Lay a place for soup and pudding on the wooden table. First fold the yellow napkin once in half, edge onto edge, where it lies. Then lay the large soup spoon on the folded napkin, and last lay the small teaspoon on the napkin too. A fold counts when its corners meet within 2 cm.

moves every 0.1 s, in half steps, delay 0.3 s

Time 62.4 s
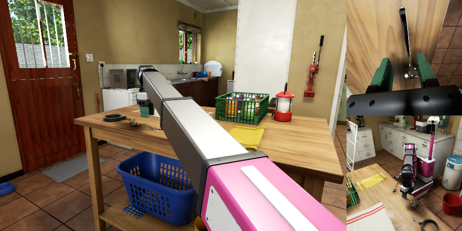C514 R473562488500600500461500408044e481519465

hold
R494514498499504502500
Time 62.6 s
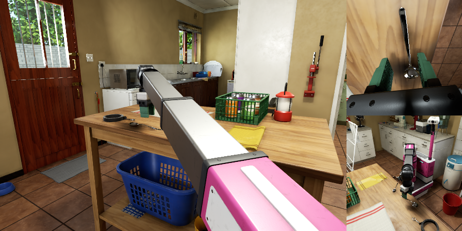C514 R473562488500600500461500408047e481519464

R489532496499506502497
R487544495500508500500
R489544496500506500500
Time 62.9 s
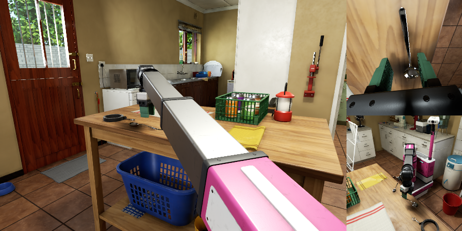C514 R473562488500600500461500408047e481519465

R494540498500504500496
R499536497500502500482
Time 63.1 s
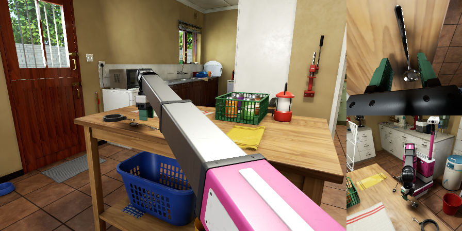C514 R471567487500600500458500409044e480522464

R503524499
R503512499500500500474
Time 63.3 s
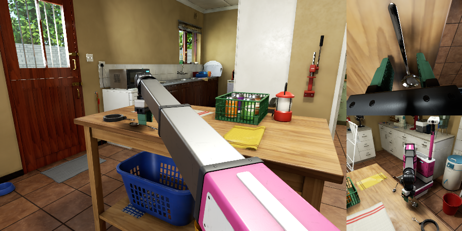C514 R470571487500600500457500410040e479527464

R502502501
hold
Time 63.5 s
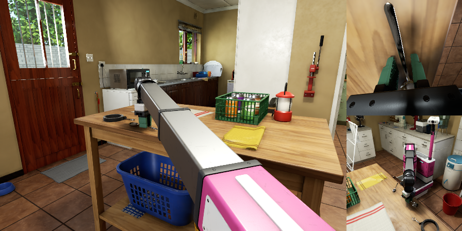C514 R470575487500600500456500410026e478531464

hold
hold
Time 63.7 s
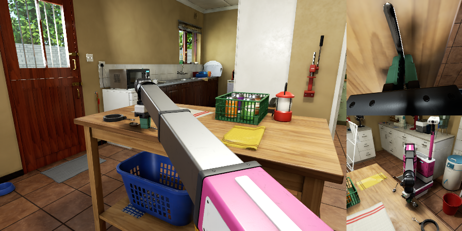C514 R470576487500600500456500410007e478532464

hold
R503472499
R507442498500502500500
R530424490500512500500
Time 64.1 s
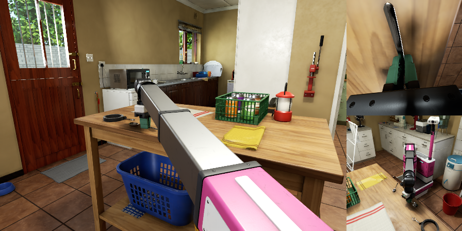C514 R470576487500600500456500410007e478532464

R558430483500524500500
R585454473500536500500
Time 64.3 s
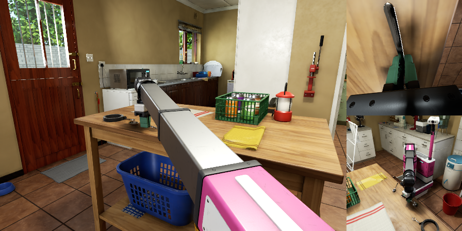C514 R470573487500600500456500410007e478531464

R600480467500544500500
R608496464500548500500
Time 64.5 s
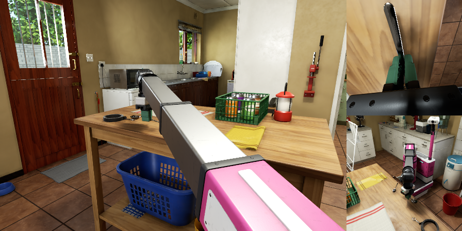C514 R474566486500600500451500413007e480524463

R607498466500546500500
R609496467500546500500
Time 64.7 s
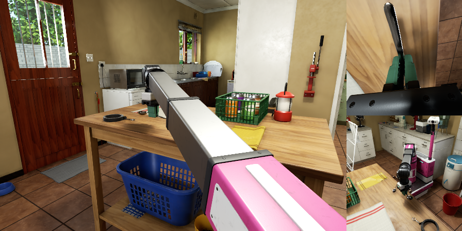C514 R483562483500600500440500420007e487519461

R609496467500548500500
R608496464500548500500
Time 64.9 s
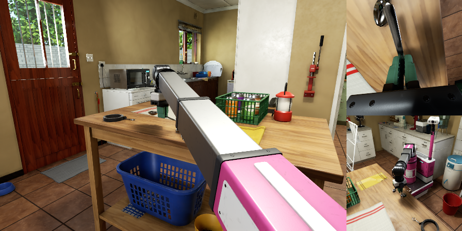C514 R494562479500600500427500432007e497519457

R610498465500546500500
R609498467500546500500
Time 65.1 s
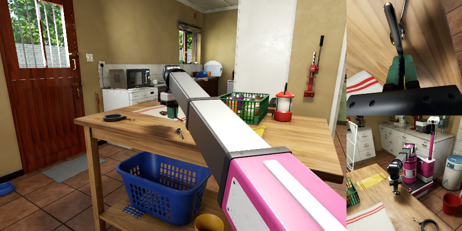C514 R505562476500600500417500445007e507519453

R607496466500546500500
R607496466501548498500
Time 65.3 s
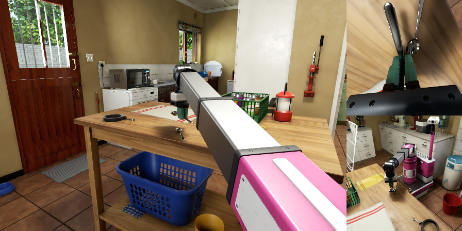C514 R515562472500600500408500460007e517520449

R608498464501548498500
R607498466498546499500
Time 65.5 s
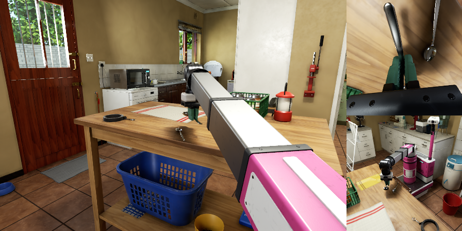C514 R527562469499600500403499476007e528520446

R609498467498546499500
R609498467500546500500
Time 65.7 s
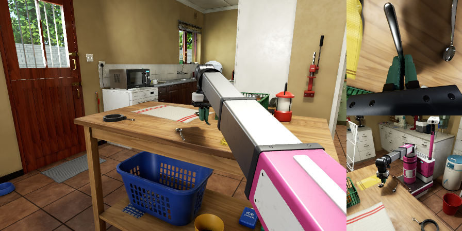C514 R537562465500600500400500493007e537520442

R608498464500548500500
R605502465500548500500
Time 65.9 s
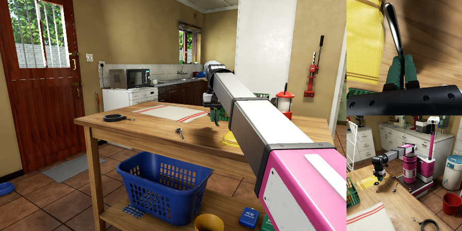C514 R548562462500600500400500509007e547520438

R599512469500546500500
R578534476501530498500
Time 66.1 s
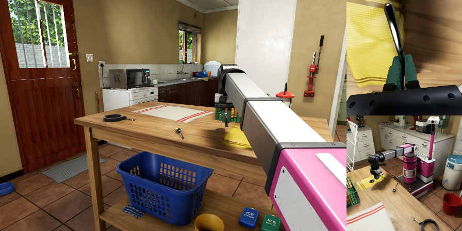C514 R559562458500600500403500526007e557520435

R551552483
R525554490
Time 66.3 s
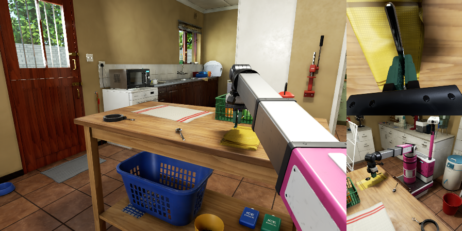C514 R570563454499600500409500542007e567520431

R512544496500500500500
R504528500
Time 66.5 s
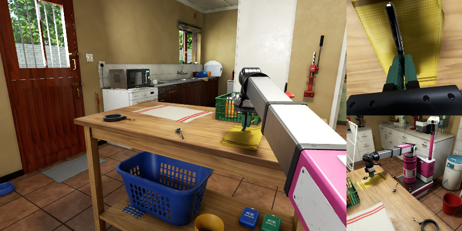C514 R577567452500600500414500551007e574523429

R502514501500500500517
hold
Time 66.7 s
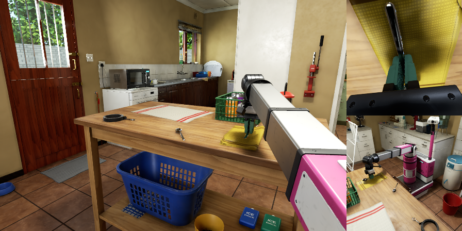C514 R579573451500600500414500550007e577529427

hold
hold
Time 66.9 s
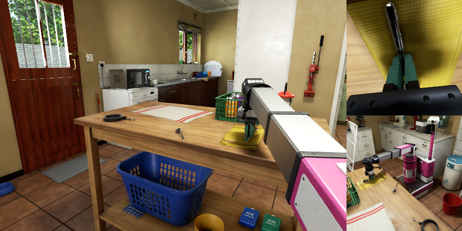C514 R579575451500600500414500551007e577532427

hold
hold
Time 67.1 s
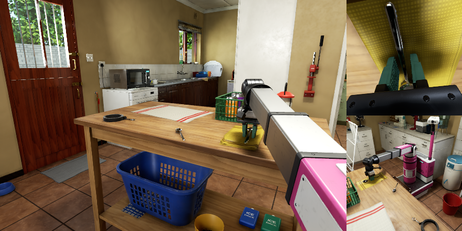C514 R579576452500600500414500551024e577533427

hold
hold
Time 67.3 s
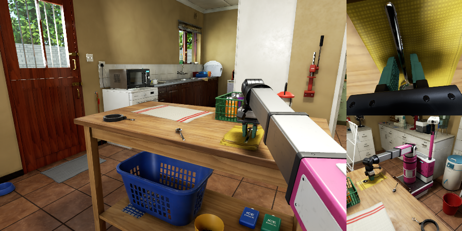C514 R579576452500600500414500551024e577533427

hold
R500498500
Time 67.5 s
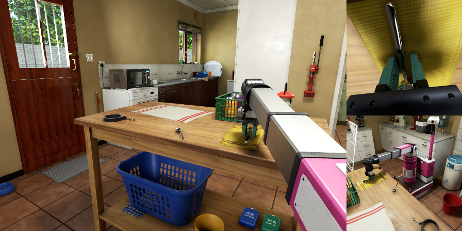C514 R579576452500600500414500551024e577533427

hold
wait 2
R501472498
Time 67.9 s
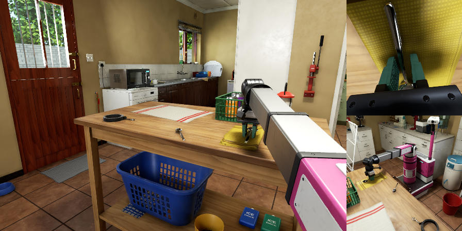C514 R579576452500600500414500551024e577533427

R494446500500498500503
R467438502500492500500
R434450505500484500506
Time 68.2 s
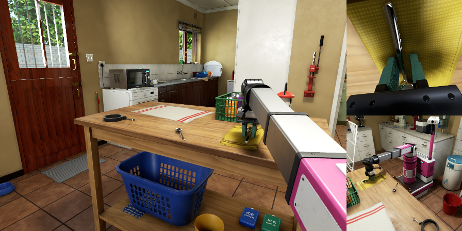C514 R579576452500600500414500551024e577533427

R408468506500476500500
R396484508499474502504
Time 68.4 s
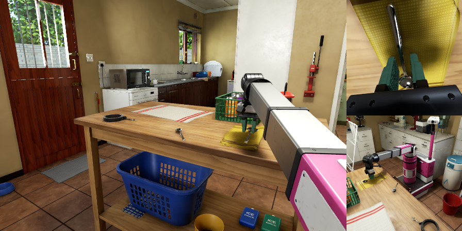C514 R578569452500600500413500550024e576528427

R394494509499472502500
R394494509500472500503
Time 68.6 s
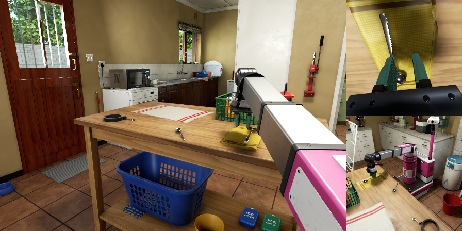C514 R570564452500600500410500544030e571523428

R395494507500474500500
R394494509499474502504
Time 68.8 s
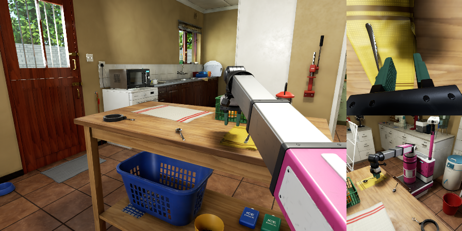C514 R559564453500600500406500535034e561522429

R394494509501474503500
R392494508502472501503
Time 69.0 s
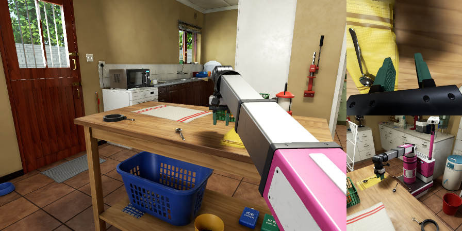C514 R548563454501600500403501525037e551521430

R395494507500474500500
R401494507499474502500
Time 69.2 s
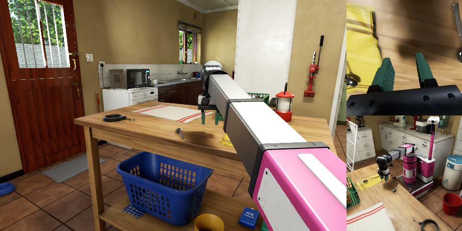C514 R537563455500600500401500516041e541521431

R419494505499480502500
R439496503499484502500
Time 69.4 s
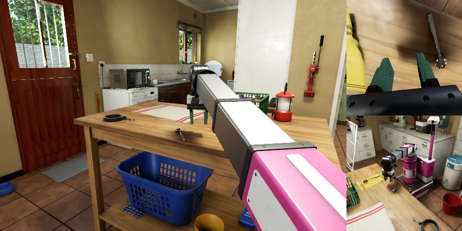C514 R525562456501600500400501506044e531521432

R470496501
R489496500502496501503
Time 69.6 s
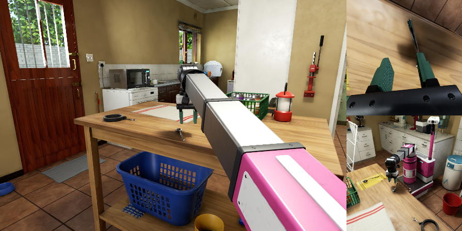C514 R515562457500600500400500497044e522520433

hold
R503498499500500500500
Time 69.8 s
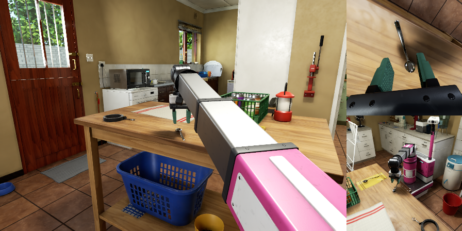C514 R510562457500600499400500493044e516520434

hold
hold
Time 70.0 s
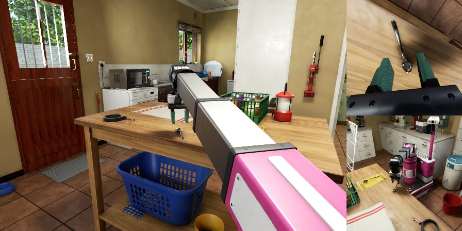C514 R509562457500600500400500492047e514520434

hold
hold
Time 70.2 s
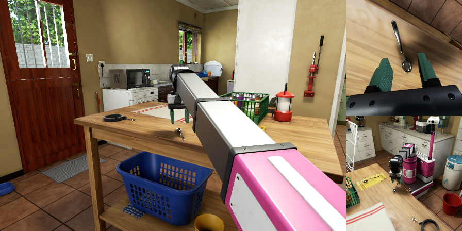C514 R509562457500600500400500492047e514520433

hold
R504496501
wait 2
R503498499
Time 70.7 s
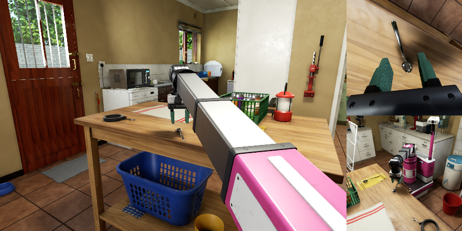C514 R509562457500600500400500492047e514520434

hold
R503500499
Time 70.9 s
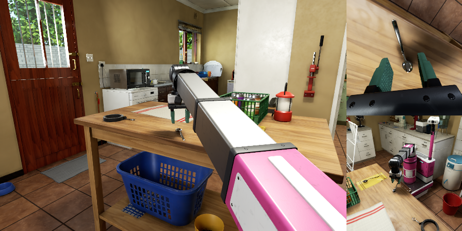C514 R509562457500600500400500492047e514520434

R504516501500496500500
R505534504500492500497
R505544504500490500500
R505544504500492500500
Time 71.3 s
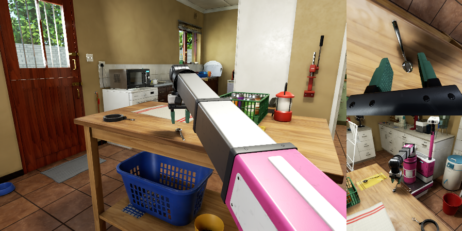C514 R509562457500600500400500492047e515520434

R504540501500494500495
R502536501500498500482
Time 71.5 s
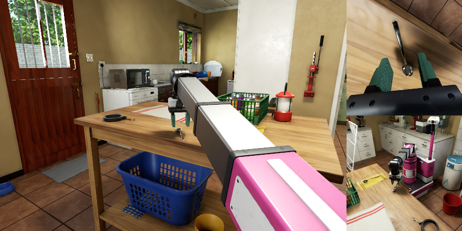C514 R510567458500600500401500489047e515523434

R503522499
R502512501502500501474
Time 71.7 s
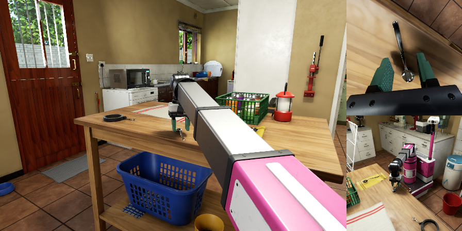C514 R510572458500600500401500486039e515528434

hold
hold
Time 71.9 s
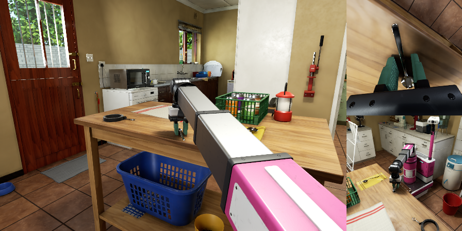C514 R510575458500600500401500485026e515531435

hold
hold
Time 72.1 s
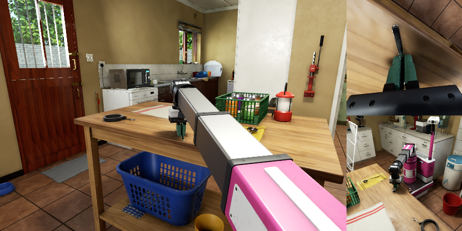C514 R510576458500600500401500485006e515533434

hold
R503472499
R507444498499502502500
R532426499499510502500
R562430500500522500500
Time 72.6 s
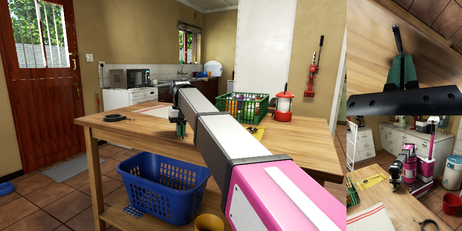C514 R510576458500600500401500485006e515533434

R592456501500532500500
R609482501500536500500
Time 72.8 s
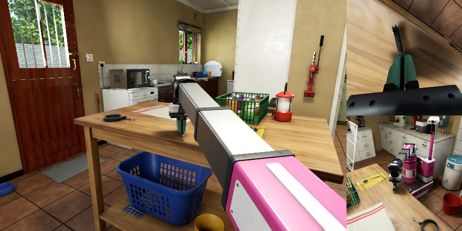C514 R511569458500600500401500486006e516528434

R615498501500538500500
R615498501500540500500
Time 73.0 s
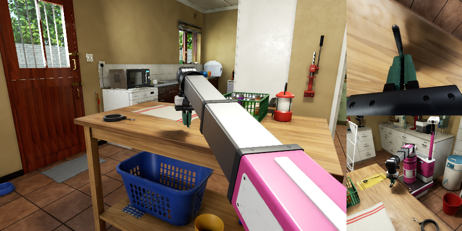C514 R518563458500600500400500496006e521522434

R617498502498540499500
R617498502499540497500
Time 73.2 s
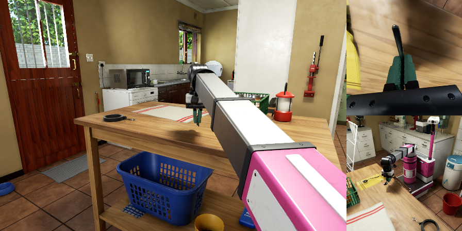C514 R530562459499600500400499509006e531520434

R613502502501540498500
R607510500500540500500
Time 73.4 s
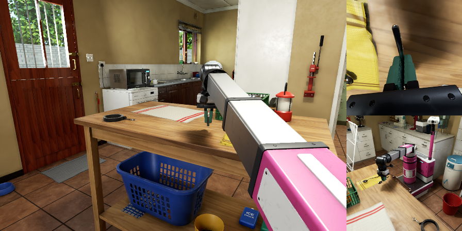C514 R542562459499600500403499523006e541520434

R584532500500526500500
R556552500
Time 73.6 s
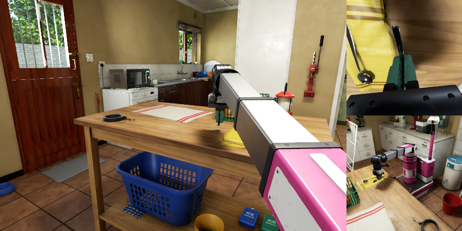C514 R553562459500600500407500537006e551520435

R528556500
R513546499
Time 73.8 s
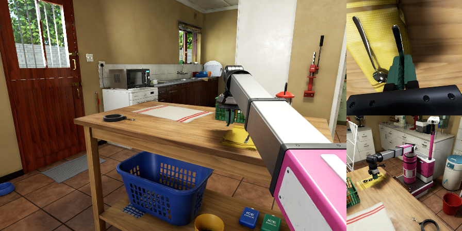C514 R564564459499600500413500549006e561521435

R504530500
R502512501500500500518
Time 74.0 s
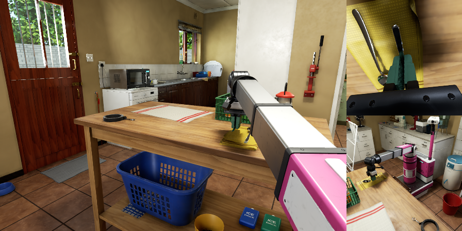C514 R568570459500600500414500551006e567526435

R500502500
hold
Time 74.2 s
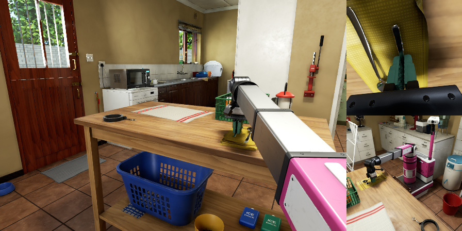C514 R569575459500600500414500550006e568531435

hold
hold
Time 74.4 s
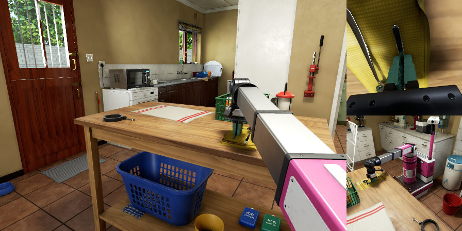C514 R569576459500600500414500551016e568533435

hold
hold
